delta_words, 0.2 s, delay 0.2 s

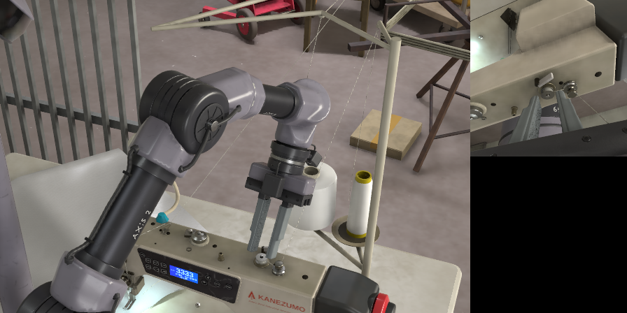R 46 927 1020, -26 85 -45, 87 0 -50, 26. Camera 1182, 0 58 81, 100 0 0

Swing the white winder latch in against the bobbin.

R right 17 up 2 away 41 tipaway 3 tipright 2
